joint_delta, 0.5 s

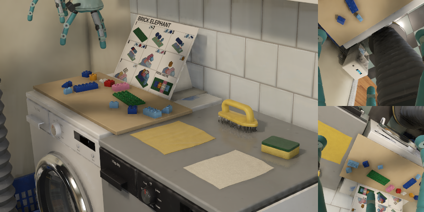R joints -23 126 26 111 -87 92 96, 402 -376 317, 0 0 -100, 0 100 0, 142, tips 0 -82 147, 71 41 147, -71 41 147. L joints 113 15 -91 94 -105 114 -47, 454 12 332, 0 0 -100, 0 -100 0, 142, tips 0 82 147, 71 -41 147, -71 -41 147. Torso joints 430. Base. Camera -327 -1814 664, 53 78 -34, 82 -57 -3

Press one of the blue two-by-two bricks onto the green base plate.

R505498499505499501502500 L502501502506500500505500 B537400332
